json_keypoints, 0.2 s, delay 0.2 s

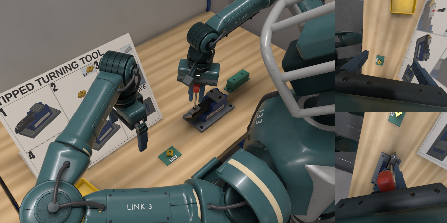R 363 -14 134, 0 0 -100, 80 60 0, 17. L 365 237 176, 0 0 -100, 100 -1 0, 110. Base. Camera -57 495 785, 49 -46 -74, -68 -73 1
{"right": {"points": [363.2, -14.2, 253.9, 348.3, -25.1, 133.8, 378.0, -3.0, 133.9]}, "left": {"points": [365.3, 237.4, 296.4, 430.0, 237.0, 176.3, 300.1, 237.8, 176.5]}, "base": [0.0, 0.0, 0.000]}

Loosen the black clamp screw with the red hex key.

{"right": {"points": [363.1, -16.4, 251.9, 362.2, -26.0, 131.9, 363.1, -6.0, 131.9]}, "left": {"points": [365.5, 237.5, 296.3, 430.1, 236.8, 176.1, 300.2, 238.0, 176.5]}}
